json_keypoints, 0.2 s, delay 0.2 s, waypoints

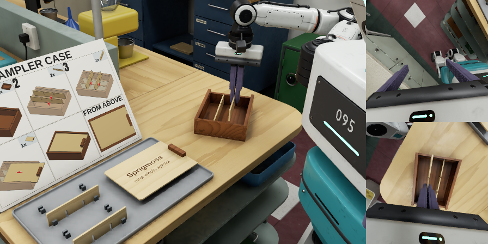R 125 -521 82, 0 0 -100, 88 -48 0, 3. L 248 278 331, 0 0 -100, 0 -100 0, 128. Base. Camera 526 456 638, -20 -83 -53, -97 23 1
{"right": {"points": [125.2, -521.5, 201.6, 115.3, -515.7, 81.6, 135.3, -526.5, 81.6]}, "left": {"points": [248.1, 277.9, 451.0, 248.1, 203.9, 331.0, 248.1, 351.9, 331.0]}, "base": [0.0, 0.0, 0.000]}

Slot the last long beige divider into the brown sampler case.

{"right": {"points": [123.9, -527.1, 197.6, 115.2, -522.1, 77.6, 132.7, -531.8, 77.6]}, "left": {"points": [248.0, 278.2, 450.9, 247.9, 204.2, 330.9, 247.9, 352.2, 330.9]}, "base": [0.1, 0.0, 0.001]}
